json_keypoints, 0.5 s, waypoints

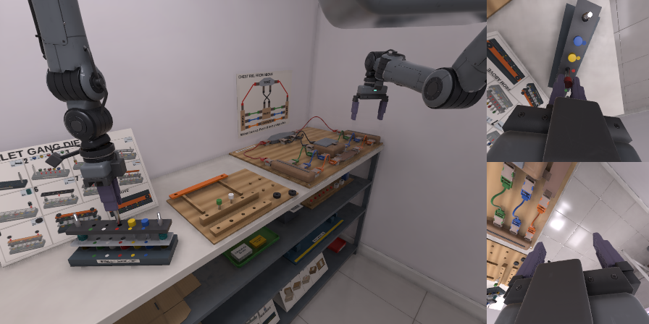R 590 -188 258, 0 0 -100, 0 -100 0, 94. L 67 609 165, 0 0 -100, -98 -19 0, 16. Base. Camera -407 239 490, 91 8 -40, 8 -100 -2
{"right": {"points": [589.9, -188.0, 378.4, 589.9, -131.0, 258.4, 589.9, -245.0, 258.4]}, "left": {"points": [67.0, 608.7, 284.6, 49.2, 605.3, 164.6, 85.0, 612.3, 164.6]}, "base": [0.0, 0.0, 0.000]}

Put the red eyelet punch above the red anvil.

{"left": {"points": [67.0, 608.6, 271.3, 57.3, 606.8, 151.3, 77.0, 610.7, 151.4]}, "base": [-0.1, 0.1, 0.000]}
